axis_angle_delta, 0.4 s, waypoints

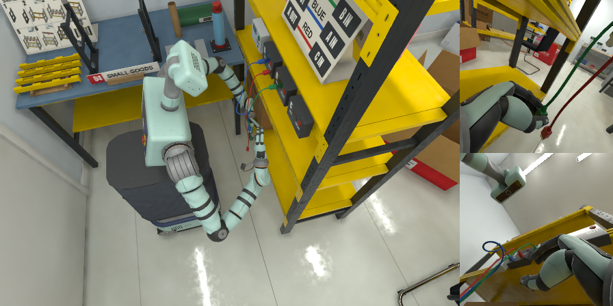R 459 -108 894, 25 96 14, 1 -14 99, 33, tips 13 17 105, 17 62 105, 3 62 106. L 491 85 558, -56 -70 -44, -81 56 14, 9, tips 13 -28 104, 19 -49 105, 4 -50 105. Base. Camera 229 -717 1829, 8 50 -86, 97 -23 -5

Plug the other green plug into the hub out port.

right position: 0.0 0.0 0.0; gripper: 3.3; thumb: 0.0 0.0 0.0; index: 0.0 0.0 0.0; middle: 0.0 0.0 0.0
left position: -1.5 0.8 2.7; rotation: 0.81 0.39 0.45 1.7; gripper: 0.0; thumb: 0.3 -1.9 -0.7; index: -0.2 1.2 -0.5; middle: 0.0 0.7 -0.3
base: 0.0 0.0 0.0
